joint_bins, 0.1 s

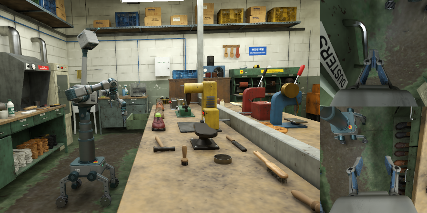R joints 129 81 -106 106 -60 94 -60, 406 -375 1018, -1 38 -93, 100 0 -1, 60. L joints 99 82 -123 124 69 -63 138, 349 384 731, 6 1 -100, -100 0 -6, 0. Torso joints 275. Base. Camera 817 -2283 1242, -1 99 -12, 100 1 -3

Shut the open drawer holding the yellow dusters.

128 128 128 128 128 128 128 158 126 122 131 121 124 133 130 0 128 128 128 128
